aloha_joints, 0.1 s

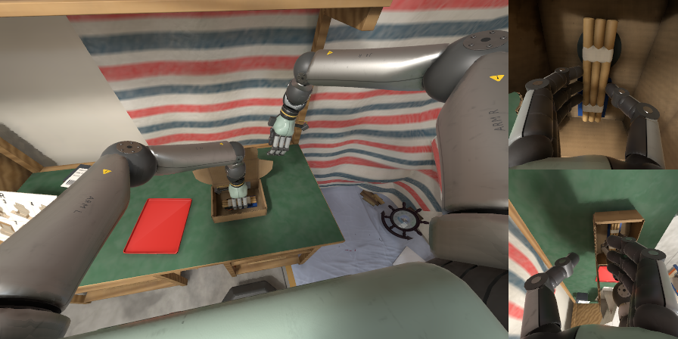R joints 112 33 -121 84 -60 29 -35, 619 -177 1016, 1 27 -96, -100 -1 -1, 40, tips 0 -30 145, 23 28 147, 0 28 147, -23 28 146. L joints 81 0 -114 67 -65 2 -22, 534 -15 778, -2 0 -100, 100 -2 -2, 31, tips 0 27 145, 23 -22 147, 0 -22 147, -23 -22 146. Torso joints 763. Base. Head -10 50. Camera 132 -15 1485, 63 -11 -77, -17 -99 0
[1.417, 0.003, -1.990, 1.170, -1.133, 0.029, -0.384, 0.25, 0.000, 0.027, 0.145, 0.023, -0.022, 0.147, 0.000, -0.022, 0.147, -0.023, -0.022, 0.146, 1.957, 0.574, -2.107, 1.472, -1.041, 0.502, -0.617, 0.32, 0.000, -0.030, 0.145, 0.023, 0.028, 0.147, 0.000, 0.028, 0.147, -0.023, 0.028, 0.146, 0.763, 0.000, 0.000, 0.000, -0.173, 0.873]

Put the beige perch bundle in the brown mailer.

[1.413, 0.003, -1.991, 1.170, -1.129, 0.026, -0.383, 0.13, 0.000, 0.014, 0.141, 0.023, -0.016, 0.145, 0.000, -0.014, 0.145, -0.023, -0.016, 0.145, 1.957, 0.574, -2.107, 1.472, -1.041, 0.502, -0.617, 0.31, 0.000, -0.030, 0.145, 0.023, 0.028, 0.147, 0.000, 0.028, 0.147, -0.023, 0.028, 0.146, 0.763, 0.000, 0.000, 0.000, -0.174, 0.873]
